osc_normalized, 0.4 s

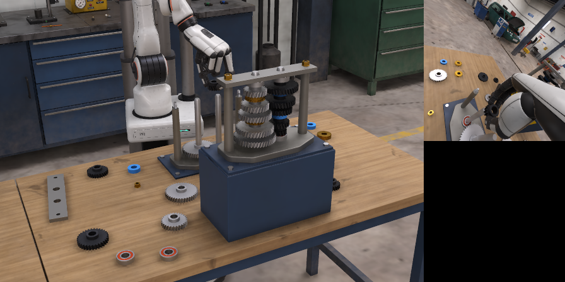R 448 190 1073, 0 -2 -100, 56 83 -1, 28, tips 22 41 176, 34 89 178, 9 91 178, -14 61 79, -31 59 72. Base. Camera 2159 -73 1676, -90 13 -43, 16 99 -2

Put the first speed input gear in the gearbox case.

[-0.018, 0.057, -0.081, 0.000, 0.000, 0.000, 0.81, 0.000, 0.000, 0.000, 0.000, 0.000, 0.000, 0.000, 0.000, 0.000, 0.000, 0.000, 0.000, 0.000, 0.000, 0.000, 0.000, 0.000, 0.000]
